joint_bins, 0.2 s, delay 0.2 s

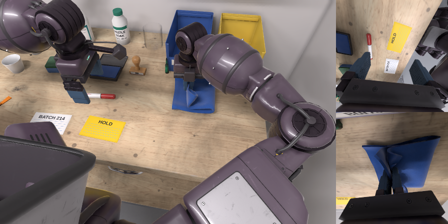R joints -33 136 95 98 104 -94 44, 741 -242 948, 0 0 -100, 12 -99 0, 7. L joints 156 53 -65 114 -61 104 13, 577 3 1070, 0 0 -100, -100 -6 0, 94. Torso joints 17. Camera 220 -285 1466, 60 13 -79, 19 -98 -3

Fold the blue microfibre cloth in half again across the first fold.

127 128 127 128 128 129 127 128 128 128 128 128 128 128 128 255 128
